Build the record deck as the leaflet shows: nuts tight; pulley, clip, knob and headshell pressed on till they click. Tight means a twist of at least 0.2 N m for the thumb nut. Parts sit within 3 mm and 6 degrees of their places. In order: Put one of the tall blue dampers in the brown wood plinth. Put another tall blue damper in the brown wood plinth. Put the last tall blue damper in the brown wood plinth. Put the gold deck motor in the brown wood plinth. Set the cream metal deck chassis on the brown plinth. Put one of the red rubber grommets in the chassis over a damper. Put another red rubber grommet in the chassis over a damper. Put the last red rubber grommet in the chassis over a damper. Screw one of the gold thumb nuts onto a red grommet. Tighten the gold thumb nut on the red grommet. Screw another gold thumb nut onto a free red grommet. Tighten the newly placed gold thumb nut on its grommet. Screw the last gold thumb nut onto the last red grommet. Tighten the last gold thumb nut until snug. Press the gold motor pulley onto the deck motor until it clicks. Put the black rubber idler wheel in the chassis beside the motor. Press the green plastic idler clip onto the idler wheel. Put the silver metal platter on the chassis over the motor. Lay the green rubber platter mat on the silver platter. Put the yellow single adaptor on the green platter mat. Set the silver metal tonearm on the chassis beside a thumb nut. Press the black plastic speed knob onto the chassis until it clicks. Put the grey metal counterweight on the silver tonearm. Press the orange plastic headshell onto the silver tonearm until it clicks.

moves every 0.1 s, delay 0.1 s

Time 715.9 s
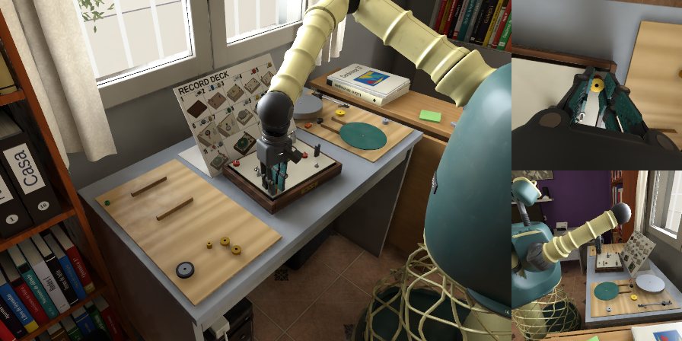C538 R509659444500600500407500464020e566556540

R500500500500550500500e501484490
R500500500501550500500e501482489
R500500500501551500500
R500500500500551500500e502481486
R500500500500551500500e503482487
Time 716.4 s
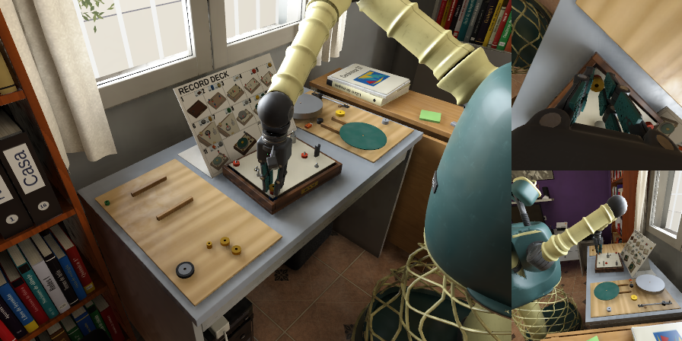C538 R509659444500600500418500557020e567546533

R500500500500551500500e502481485
R500500500500551500500
R500500500500551500500e503478481
R500500499500551500500
R500500499500551500500e502478477
